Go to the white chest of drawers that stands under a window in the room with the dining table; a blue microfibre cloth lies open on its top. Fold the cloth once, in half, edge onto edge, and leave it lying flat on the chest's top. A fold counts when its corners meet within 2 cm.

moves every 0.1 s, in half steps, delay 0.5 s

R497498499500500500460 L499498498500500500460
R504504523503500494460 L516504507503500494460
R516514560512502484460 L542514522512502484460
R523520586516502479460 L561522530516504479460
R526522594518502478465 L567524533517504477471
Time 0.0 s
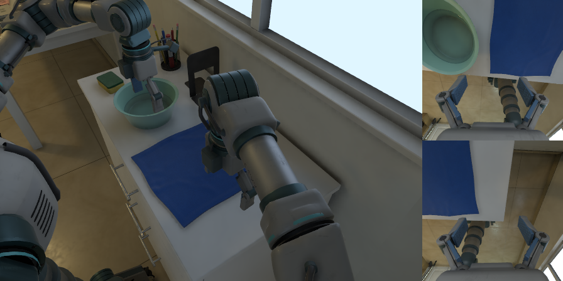C545 R505617338500600500560500420096e521575261 L454617406499600500561500421096e385573444

R526524591518502478500 L565526534517502477500
R526528586516502479500 L564528532517502477500
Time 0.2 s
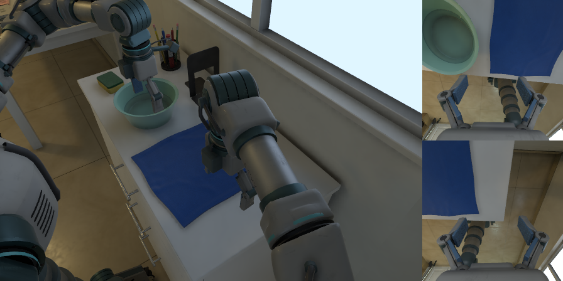C545 R505617338500600500560500420091e521575261 L455617406500600500561500421088e385573444

R531536579514502480500e498514557 L563536533514502480500e521518497
R536548571512500484500e498518549 L564546535512502484500e524522498
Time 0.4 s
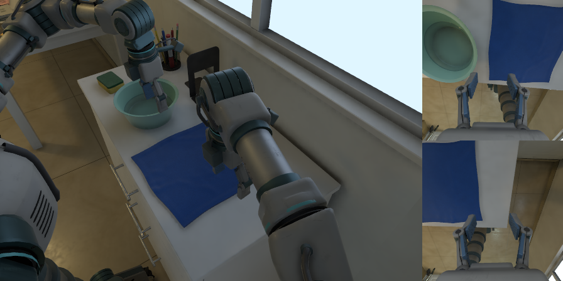C545 R507619346507600505559500420056e522575265 L461619409506600505560500420050e387574444

R542556557508500491500 L559556535507502489500e529534495
R546562545506500494500 L554564534e529536495
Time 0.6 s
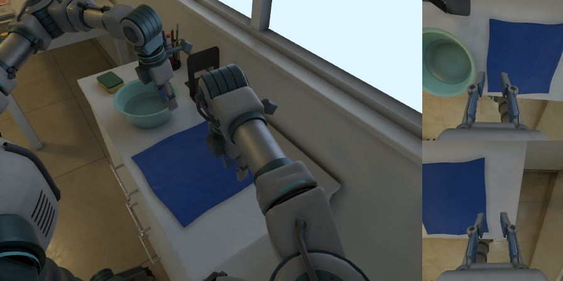C545 R510622356515598510559500419032e522576272 L468622413514598511559500420032e389575444

R545562534 L547562531
R538556527 L538554527501500497500
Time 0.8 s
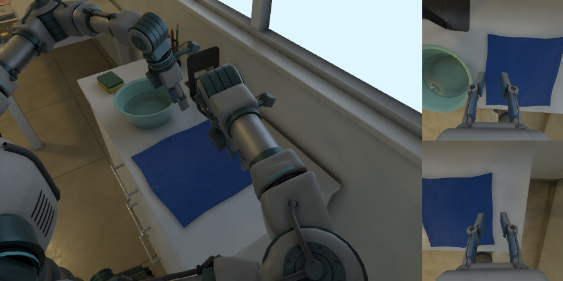C545 R513626365522596515558500419032e522577279 L475626417521596516559500419032e391578443

R525538516 L526536517
R510516506 L510514506
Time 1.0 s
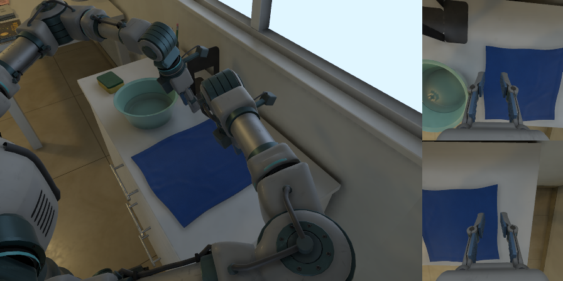C545 R518632373526595518558499419032e521579284 L482632421526595519558501419032e394579443

hold
R498496497
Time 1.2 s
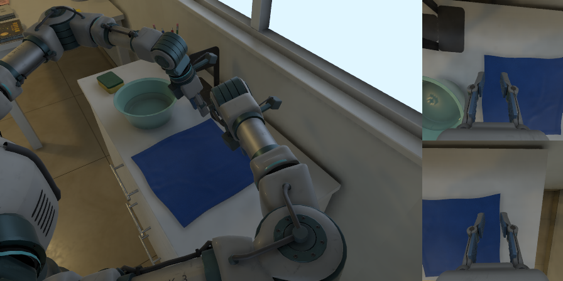C545 R523639378527594519558500419032e521582288 L487639425526594519558500419032e397583442

hold
hold
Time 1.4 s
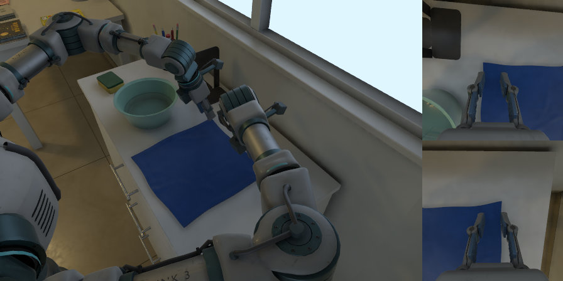C545 R527645380527594519558500419032e521586290 L491645428527594519558500419032e400586442

hold
R498494497 L498494497
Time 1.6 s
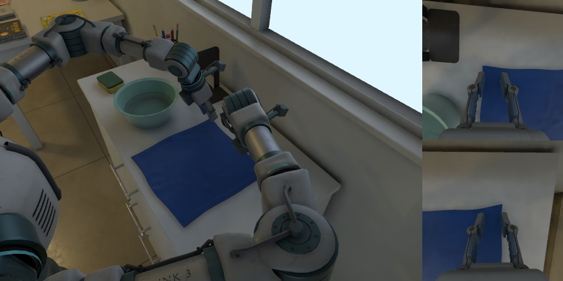C545 R528646381528594520558500419032e521587291 L492646428527594520558500419032e401588441

hold
hold
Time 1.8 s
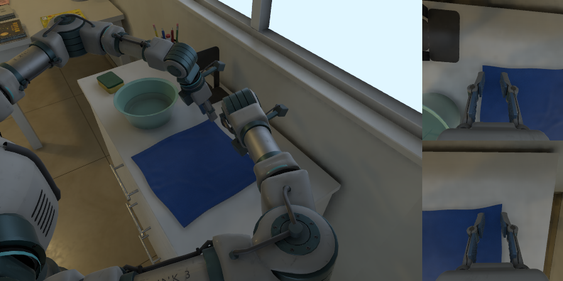C545 R528646381528594520558500419032e521587291 L492646428528594520558500419032e401588441

hold
R508514507 L507514508
R517530513 L515530514502500499500
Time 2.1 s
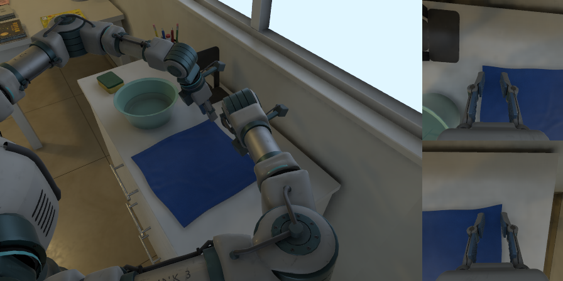C545 R528646381528594520558500419032e521587291 L492646428528594520558500419032e401588441

R518534515 L518536515
R516528512 L514532513
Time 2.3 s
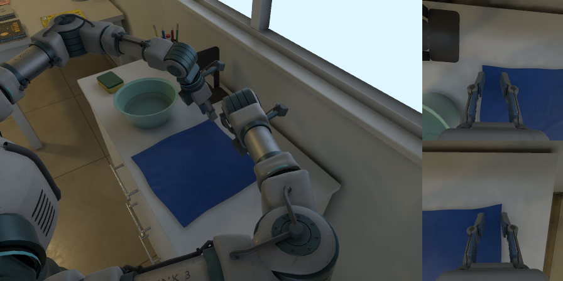C545 R528645381528594520558500419032e521587291 L492646428528594520558500419032e401588441

R510524506 L509526508
R506520503 L506520503
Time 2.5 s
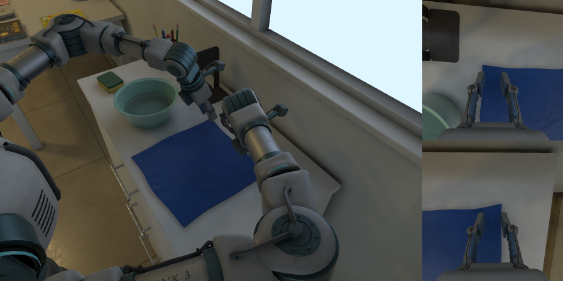C545 R528645381528594520558500419032e521587291 L492646428528594520558500419032e401588441

R504510502 L503510501
R502508499
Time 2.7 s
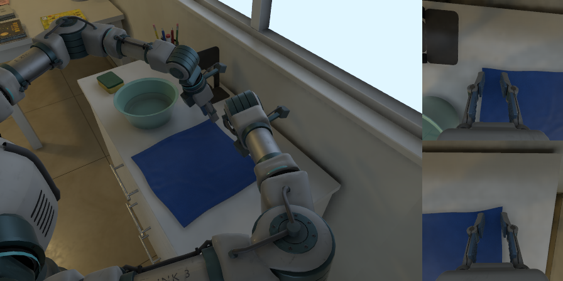C545 R529649382528594520558500419032e521589292 L494649429528594520558500419032e402590441

hold
hold
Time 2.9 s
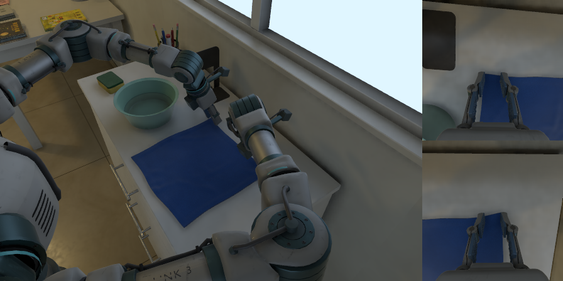C545 R531653384527594519558500419032e521591294 L496653431528594520558500419032e404592440

R498504504500500500490 L504502495500500500490
R493502511500500500490 L509502488500500500490
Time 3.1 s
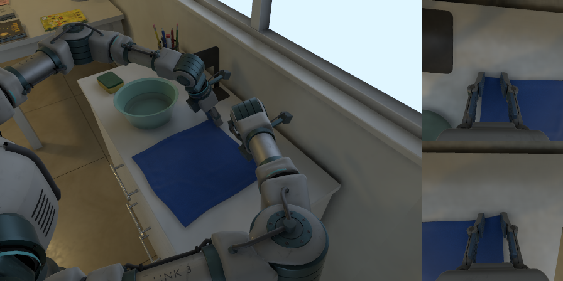C545 R532654384528594520558500419032e521592294 L496655432528594520558500419032e404593440

R493502511500502500490 L509502488500500500490
R494502506500502500490 L505502493498500501490
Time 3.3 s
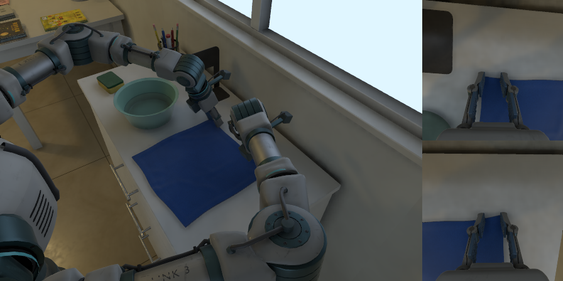C545 R532654384528594520558500419032e520592295 L496655432528594520558500419032e405593440

R495502503500500500490 L501502495498500501491
R498502501500500500494 L501502497500500500494
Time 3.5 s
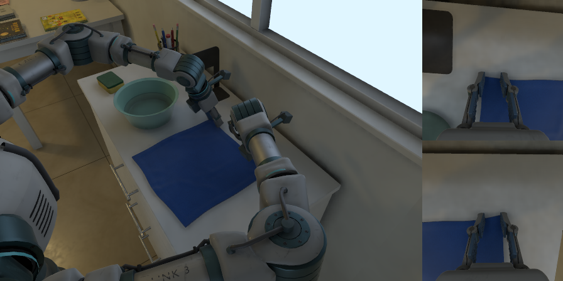C545 R532654384528594520558500419032e520592295 L496655432528594520558500419032e405593440

R499502498500500500495 L499500498500500500495
L499500498
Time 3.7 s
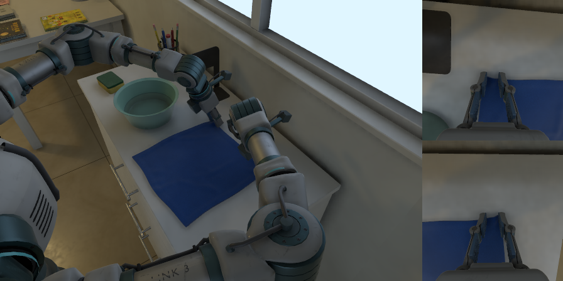C545 R532654386528594520558500419022e520592296 L497655431528594521558500419022e406593439

hold
R497498495 L496496498
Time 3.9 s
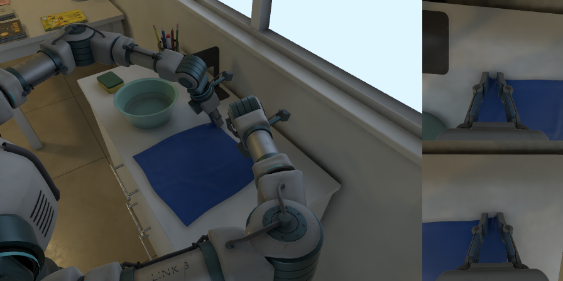C545 R531654386528594520558500418013e520592297 L498655430528594520558500419012e406594439

R490476490500500500490 L488476491e497486502
R479452484 L475452484e483472507
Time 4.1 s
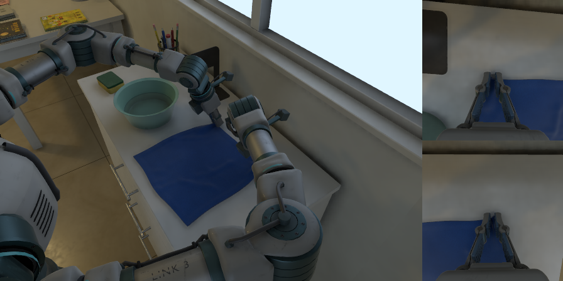C545 R531654387528594520558500418005e520592297 L498655430528594520558500419008e407594439

R467434475502500499500 L460434474e474464510
R456430467501500497500 L449430467
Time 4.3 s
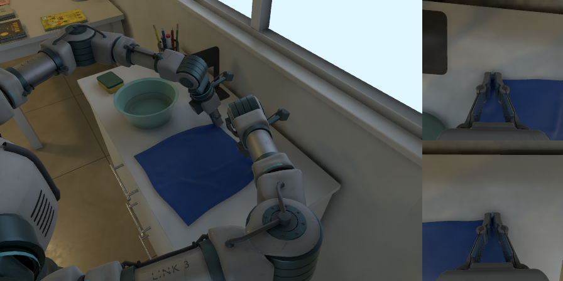C545 R531654387528594520558500418005e520592297 L498655430528594520558500419007e407594439

R448436461501500495500 L441436460
R443446457 L435444459
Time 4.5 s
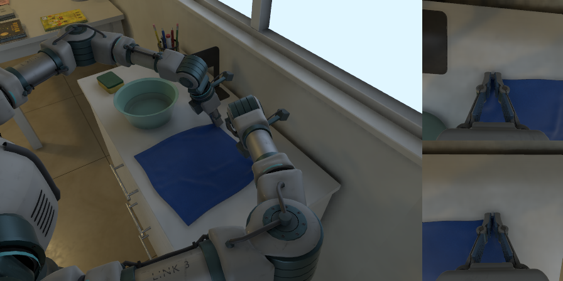C545 R531654386528594520558500418004e520592297 L498655429528594520558500419007e406593439

R438460452502500496500 L428458454
R435474450502500496500 L423474450
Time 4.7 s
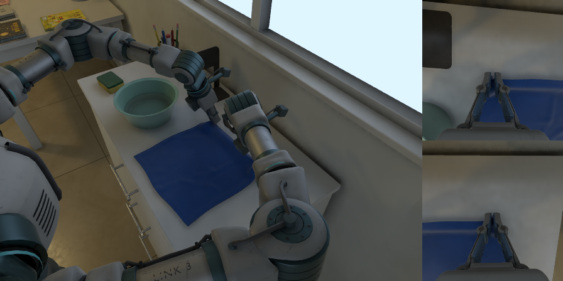C545 R528648385528594521558500419004e520590295 L495649428528594520558500419007e405590440

R431494447501500495500 L420494449e465490511
R434510448501502495500 L420512449
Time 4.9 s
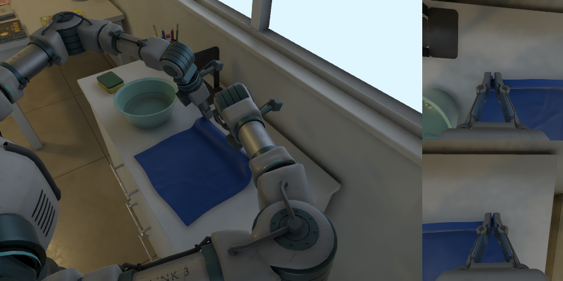C545 R523641381530593522558500419004e521586292 L490642424528594520558500419007e401586441

R436528449 L423528450
R438538452501500497500 L428538454
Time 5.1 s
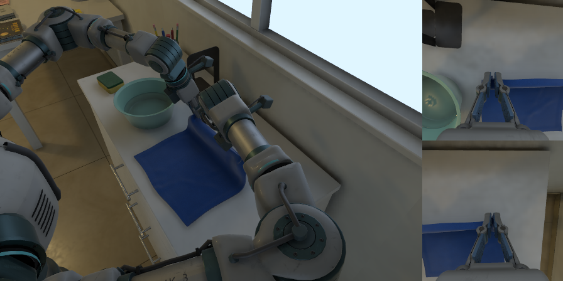C545 R517636377531592523558500419004e521583288 L483636419529594520558500419007e396584443

R444546454501500497500e503518501 L432546458
R449548460 L438546464
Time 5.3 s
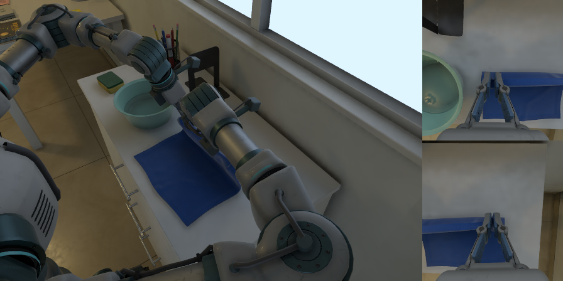C545 R510634371533591525558501419004e522581285 L474635413529594520558500419007e392582444

R458542466499500498500 L448542470
R469534474 L461534476
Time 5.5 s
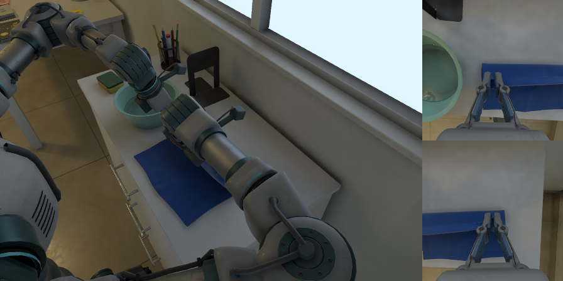C545 R502636366535590526558501419004e522581283 L466637408529594520558500418007e388582445

R486520483 L477518488
R497506490 L491506496
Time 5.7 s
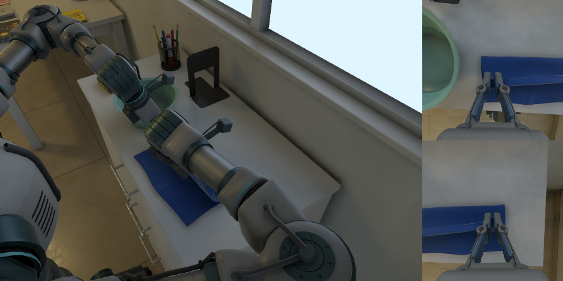C545 R496640361536590527558501419004e522583283 L459641403529594520558499419007e386584446

hold
hold
